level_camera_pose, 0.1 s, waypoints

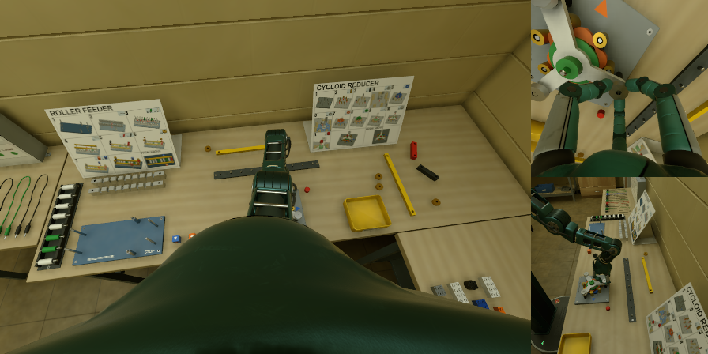R 43 831 395, 1 100 1, -9 -1 100, 21, tips 0 -20 151, 16 9 151, -16 9 150. Base. Camera 902, 0 88 48, 100 0 0
R511708349501600501491499600021t500500500i500500500m500500500 B500500500

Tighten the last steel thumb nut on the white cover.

R511707348500600500540500592007t500527484i469481476m532481476
